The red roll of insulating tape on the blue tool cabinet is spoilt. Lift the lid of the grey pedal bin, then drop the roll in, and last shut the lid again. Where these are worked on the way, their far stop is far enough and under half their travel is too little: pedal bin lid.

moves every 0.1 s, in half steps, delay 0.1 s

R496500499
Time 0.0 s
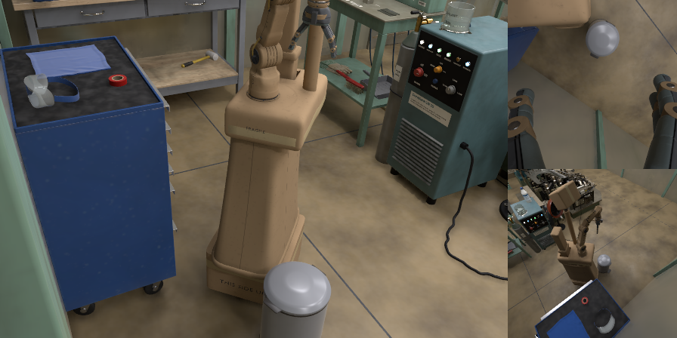C535 R546621579500600500595500468106t500437622i510562623m490562623e522592619

R497502500
R498506499e501508498
R497514497e503516497
R496522499e501522498
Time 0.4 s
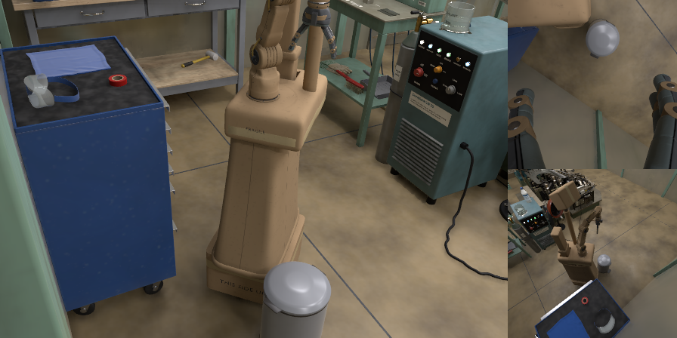C535 R546622579500600500595500468106t500437622i510562623m490562623e522593619

R497526500e500528500
R497532500e501534498
R498538499e501540498
R497544497e499540502
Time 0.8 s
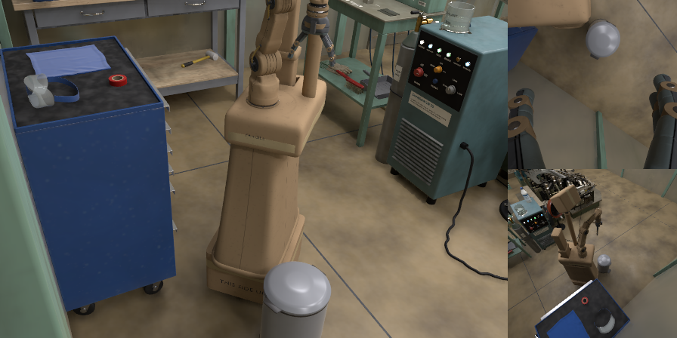C535 R546629579500600500595500468106t500437622i510562623m490562623e522599619

R496550499e496538507
R496550499e496538507
R497542500e499540502
R497540500e500540500
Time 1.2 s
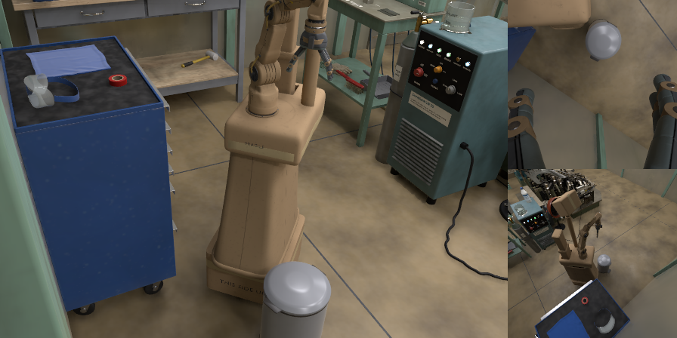C535 R546639579500600500595500468106t500437622i510562623m490562623e522608620

R498542499e500540500
R498538499e501540498
R496536499e501540498
R496540499e500540500
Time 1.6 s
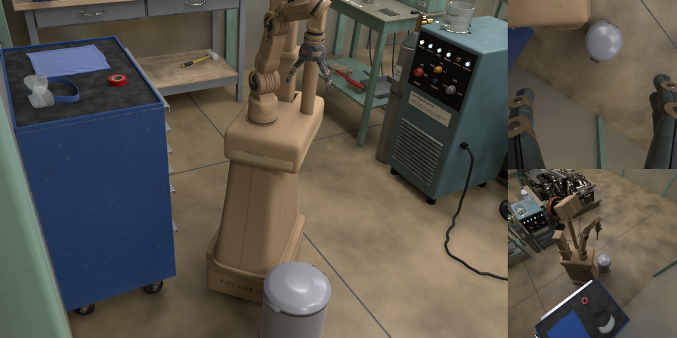C535 R546649579500600500595500468106t500437622i510562623m490562623e522616620

R497540500e501540498
R498540499e501540498
R497540497e501540498
R496538499e501540498
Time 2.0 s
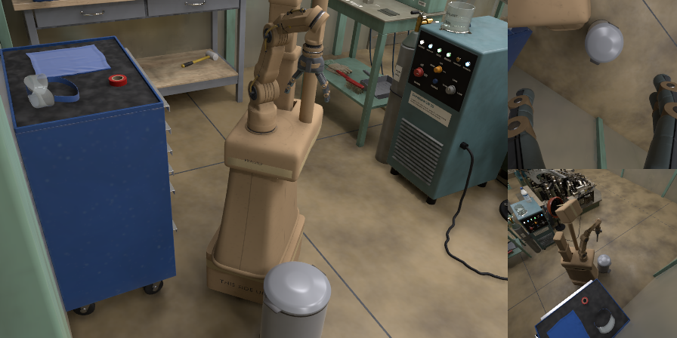C535 R546658579500600500595500468106t500437622i510562623m490562623e522625620

R497538500e501540498
R498542499e500540500
R498542499e500540500
R497538500e501540498
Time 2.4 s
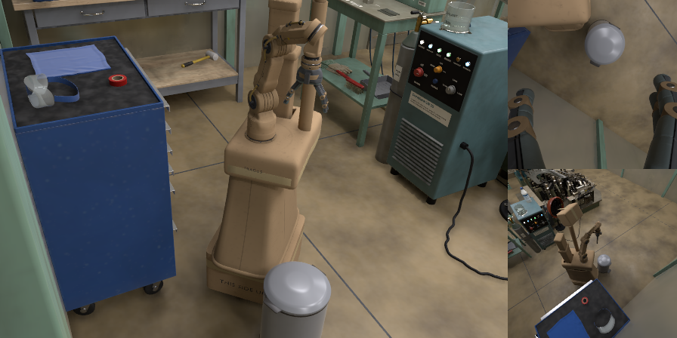C535 R546665579500600500595500468106t500437622i510562623m490562623e522634620

R497536500e501540498
R497538497e501540498
R497538497e501540498
R497542500e500540500
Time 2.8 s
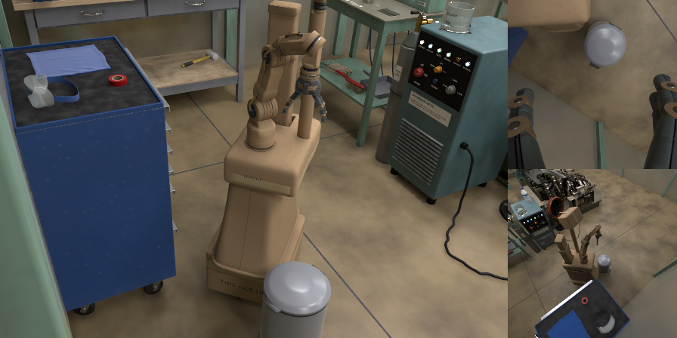C535 R546675579500600500595500468106t500437622i510562623m490562623e522643619

R497542500e500542500
R497542500e500542500
R498542499e500542500
R498540499e501542498
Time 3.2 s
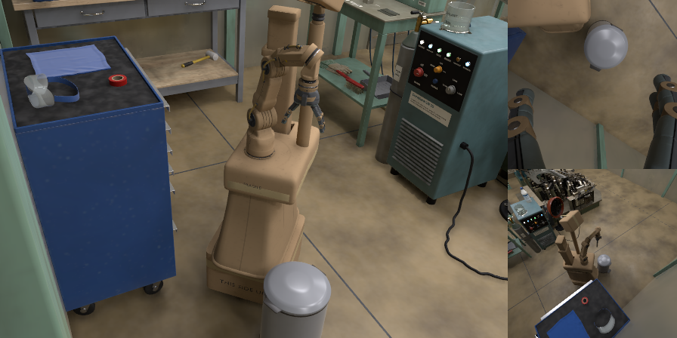C535 R546685579500600500595500468106t500437622i510562623m490562623e522652620

R498538499e501542498
R497540500e500540500
R496540499e500540500
R497542497e500540500
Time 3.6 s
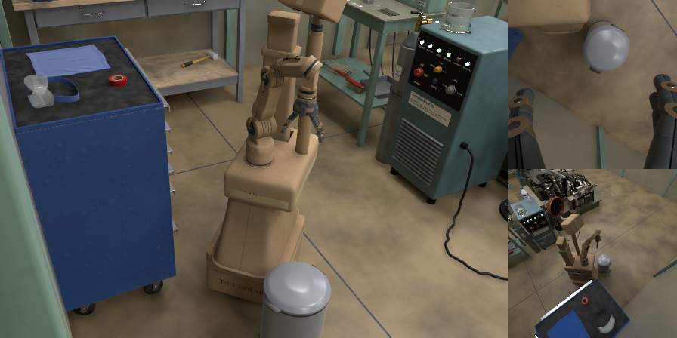C535 R546694579500600500595500468106t500437622i510562623m490562623e522661620

R498540499e500540500
R497538500e500540500
R497538500e501540498
R498540499e501540498
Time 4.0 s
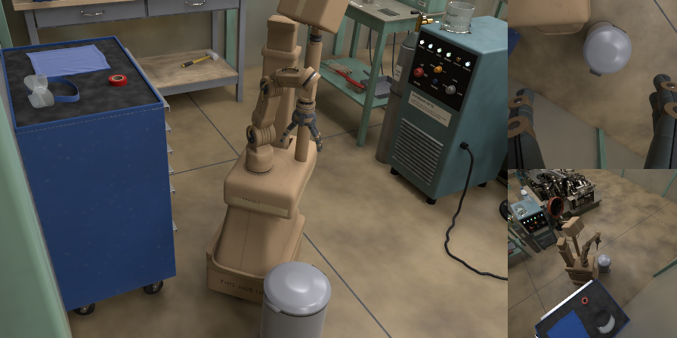C535 R546702579500600500595500468106t500437622i510562623m490562623e522670620

R498540499e501540498
R497540500e500540500
R497538500e501540498
R498532499e504542495
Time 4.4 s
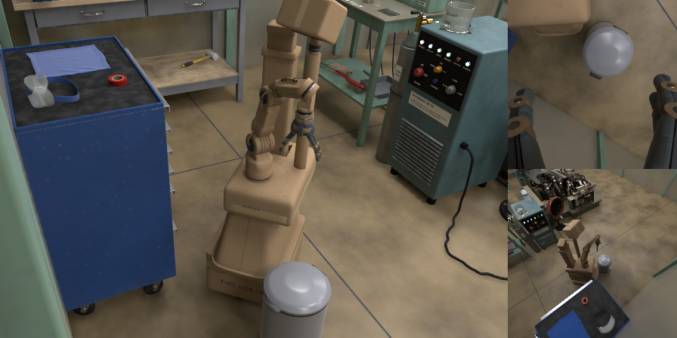C535 R546711579500600500595500468106t500437622i510562623m490562623e522679620

R498526499e505540491
R498520499e502530494
R498514499e501516498
hold
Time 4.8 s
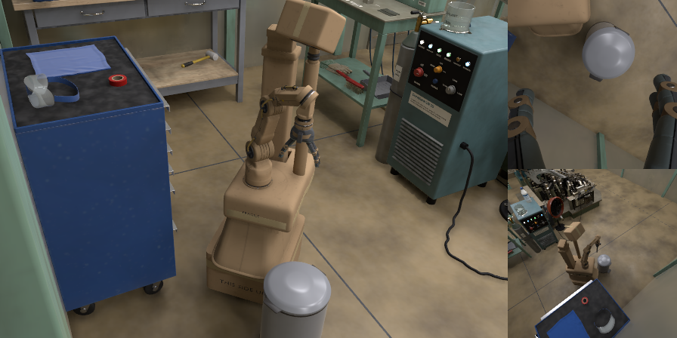C535 R546717579500600500595500468106t500437622i510562623m490562623e522687618

hold
R493514486501500498500t500501500i500499500m500499500
R490530471505502497500t500506500i500494500m500494500
R485544459505504497500t500512500i500488500m500488500
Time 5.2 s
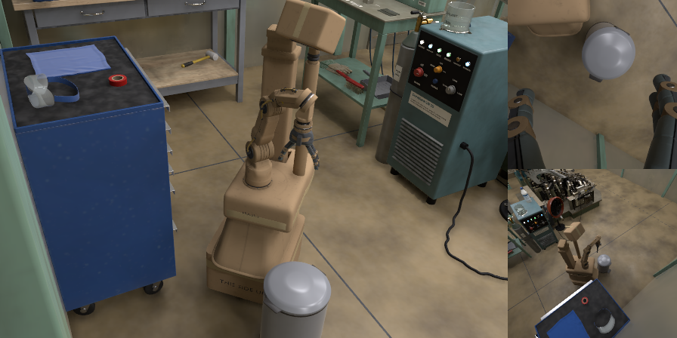C535 R545719577501600501595500468106t500437622i510561623m490561623e522688618

R480556449504504495500t500511500i500489500m500489500
R475568443502504491500t500509499i500490499m500490499
R471578437500504487500t500507499i500490499m500490499
R471584437497504487500t500506500i500489500m500489500
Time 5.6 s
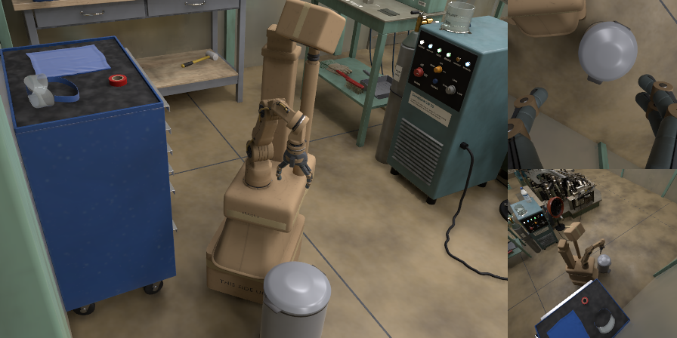C535 R541733566506600505594496465082t500451622i510547623m490547623e521690613

R470586439495504488500t500506500i500495500m500495500
R470586442494504485500t500506500i500495500m500495500
R472588443493504484500t500507500i500496500m500496500
R471590444488504483500t500503501i500493500m500493500
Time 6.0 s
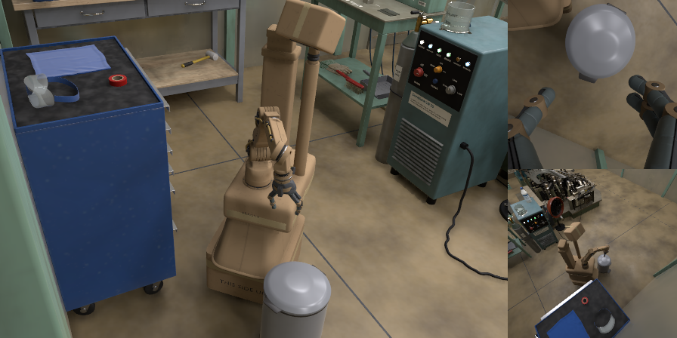C535 R535752553517598503592485463067t500458622i510539623m490539623e519693605

R471590447487504481500t500498500i500498500m500498500
R473592451487504481500t500502500
R473594454485504480500t500507500i500495500m500495500
R472596456484506479500t500501500i500501500m500501500
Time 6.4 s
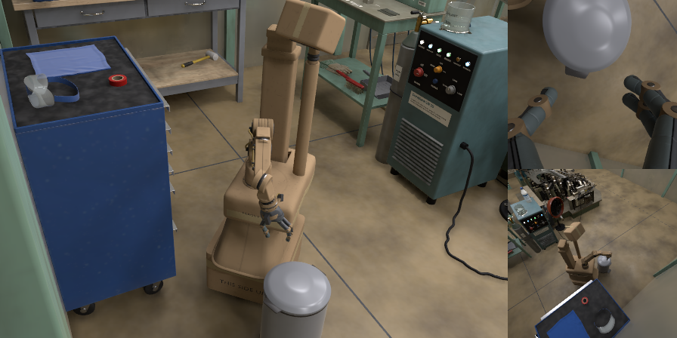C535 R530773541532595495587469462061t500460623i510536623m490536623e514699595

R473598457484506479500t500501500
R474600460484504476500
R477602462482504475500
R478602466479506475500
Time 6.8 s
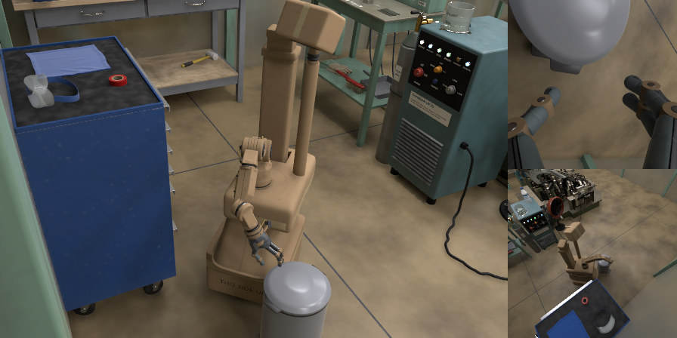C535 R525795532548586484578449463059t500463623i510536623m490536623e506712585

R480600471478506474500
R484588476479506475500
R487572481484506479500
R490552487489504485500
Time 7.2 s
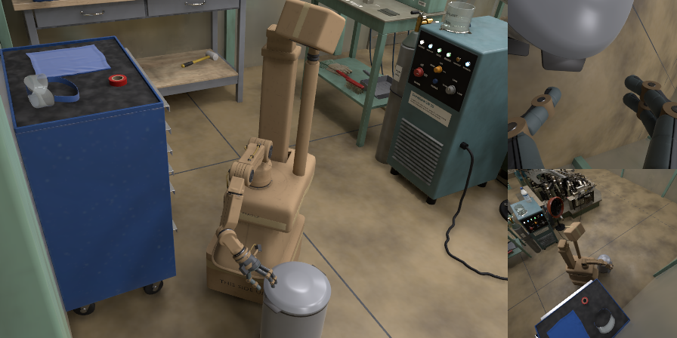C535 R522815525563572471565431468059t500463623i510536623m490536623e498733578

R496534492491502490500
R498518496
hold
hold
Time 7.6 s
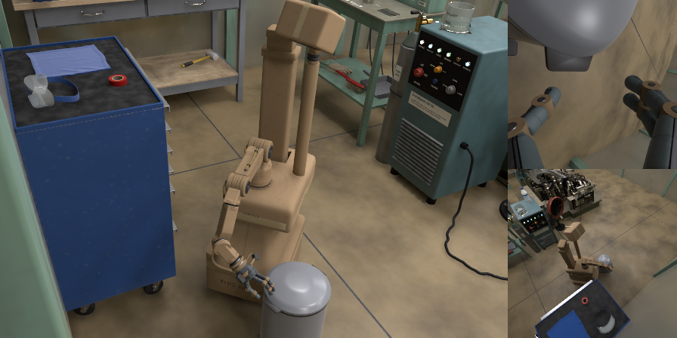C535 R521821524567566466559425471059t500463623i510536623m490536623e495746578

hold
R501512496
R504524493499500502500
R504532493497502500500
R504536493497502500500
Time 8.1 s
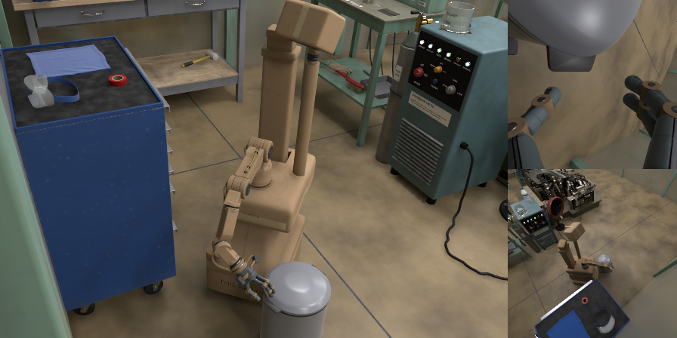C535 R521824523567566466560425472059t500463623i510536623m490536623e496749578

R505540494
R508540499499502502500
R513530506
R518518507
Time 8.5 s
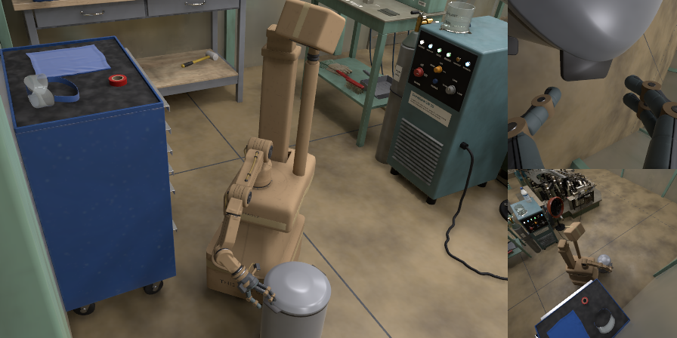C535 R523833522566566465560425472059t500463623i510536623m490536623e497759579

R520508507497500500500
R520502507
R518498507500500500500
R513496506
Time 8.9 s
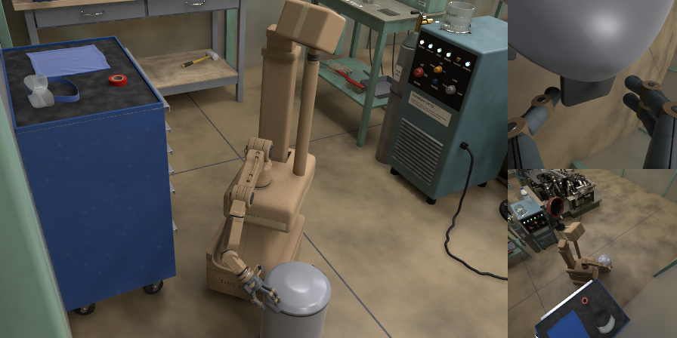C535 R527835523566566463560425473059t500463623i510536623m490536623e499758579

R507494504
R502490501
R497484500
R497480500502498501500
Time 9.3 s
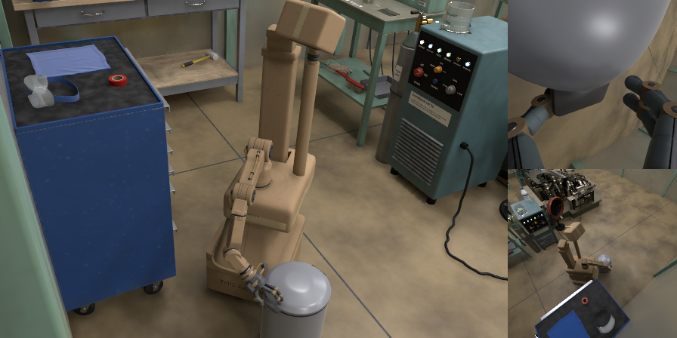C535 R529834524566566463560425472059t500463623i510536623m490536623e500755578

R498470499503494503500
R500460500502492504500t500500499
R503450503502492504500
R506442505503490503500
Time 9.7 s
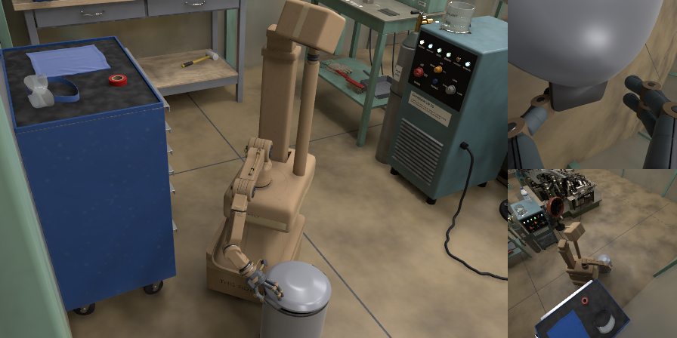C535 R529828524565568467563427474060t500462622i510536623m490536623e500748577

R511432512505488504500
R516422516503486505500
R522416521503484505500t500502500
R527414527505482507500
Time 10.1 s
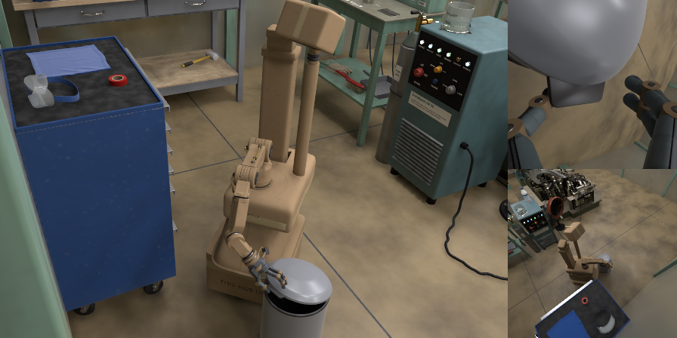C535 R531815526565571472567429477061t500461622i510536623m490536623e502733577

R533414532504482508500
R539418535504484508500t500503501
R545424540505484507500
R548428545503482505500
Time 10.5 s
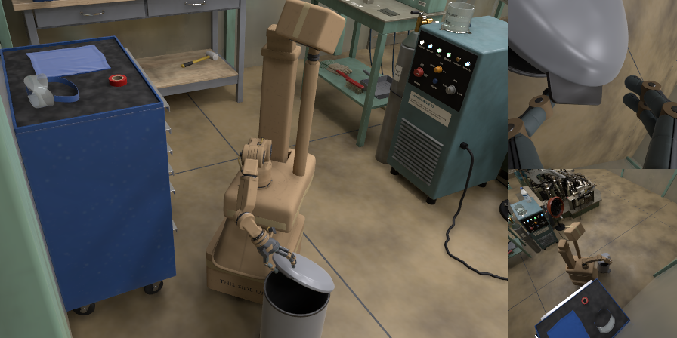C535 R538794533563576483574435484060t500461622i510536623m490536623e508715582

R551434548503482505500
R556440552505484507500t500502500
R559446554504484508500
R559452557502482507500
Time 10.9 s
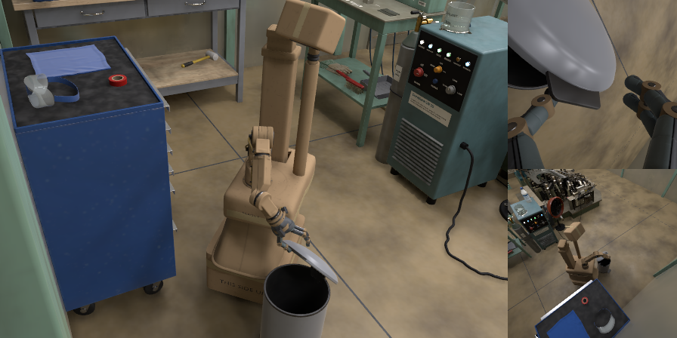C535 R550780544560580492580440492059t500463623i510536623m490536623e515702592

R562460560503482505500
R564466561503484505500
R565474562502484507500t500501499
R565480562502484507500
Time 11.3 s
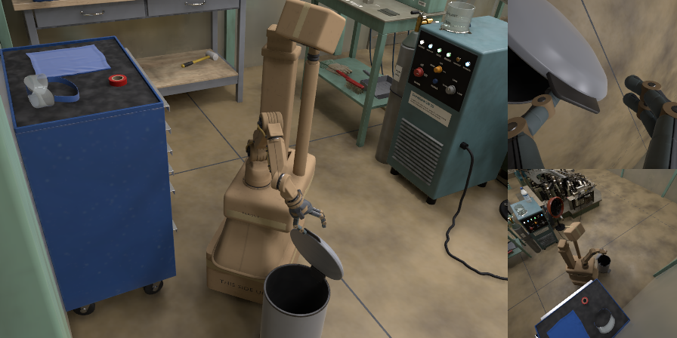C535 R563771557555584499584445502059t500463623i510536623m490536623e521695602

R554488550502486504500
R542494537502490504500
R529498527502492501500t500499500
R520500519500494500500
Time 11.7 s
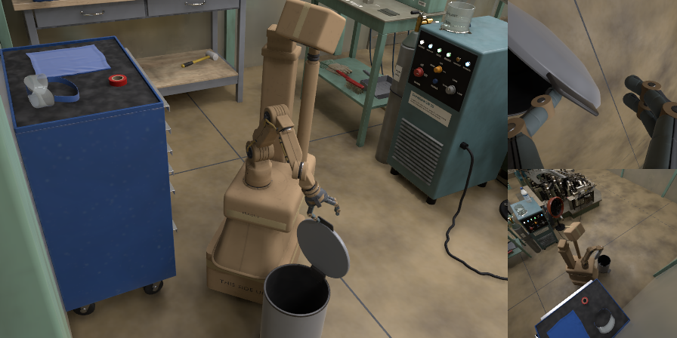C535 R575768569550586504586450510058t500464622i510536623m490536623e526693608

R511500512
R508500506503498500500
R503500503
R500500500500500500500
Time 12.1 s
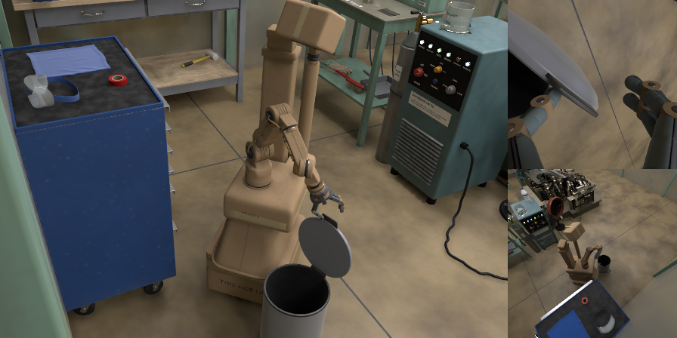C535 R579768572549587506586450512059t500463622i510536623m490536623e528692609

hold
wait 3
R497498500
hold
hold
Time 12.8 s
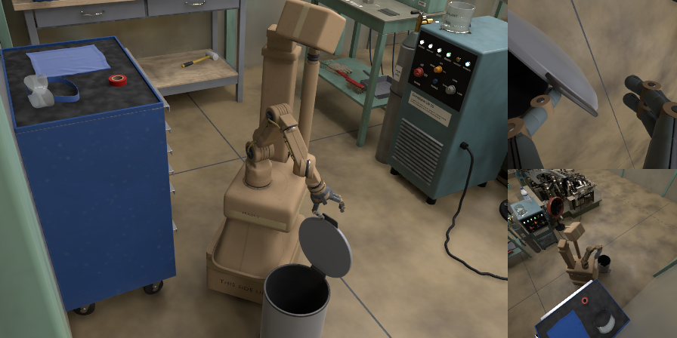C535 R579768572549587506586450512059t500463622i510536623m490536623e528692609

R498500499
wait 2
R497498500
R497494500
R498488499e501488498
R498480499e503478497
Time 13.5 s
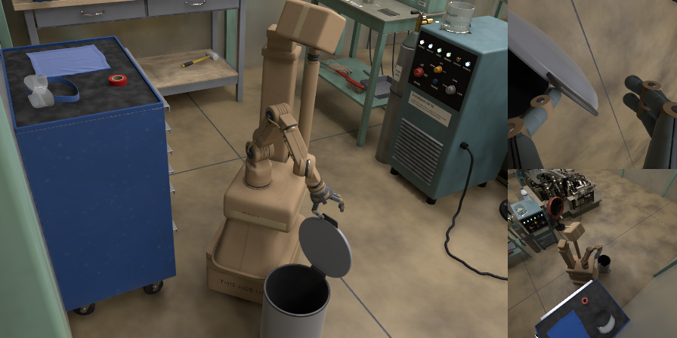C535 R579767572549587506586450512059t500463622i510536623m490536623e527692609

R498474499e501474498
R497470500e501470498
R499464502e501464498
R500456500e500460500
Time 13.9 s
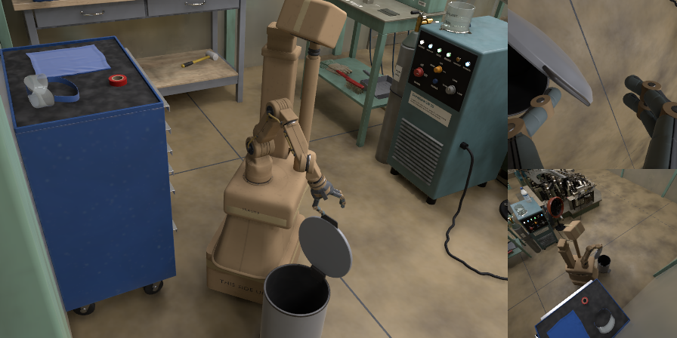C535 R579762572549587506586450512059t500463622i510536623m490536623e527686609

R498452499e499460502
R498452499e499460502
R498456499e500460500
R497458500e500460500
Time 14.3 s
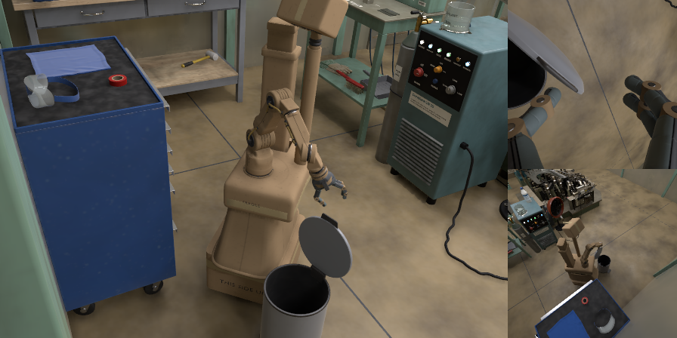C535 R579751572549587506586450512059t500463622i510536623m490536623e527677609

R497460500e500460500
R498460499e501460498
R498460499e501460498
R497458500e501460498
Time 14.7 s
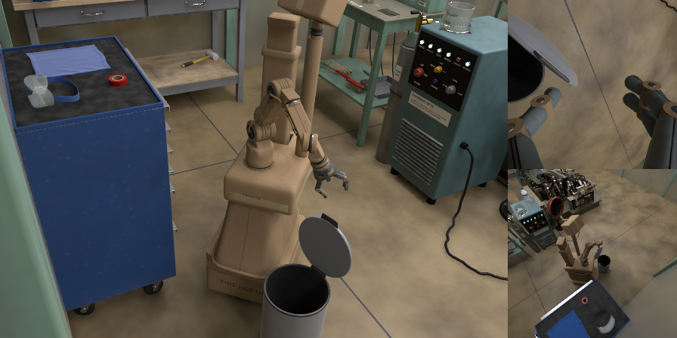C535 R579742572549587506586450512059t500463622i510536623m490536623e527668609

R497460500e501460498
R498460499e501460498
R498458499e501460498
R500458500e501460498
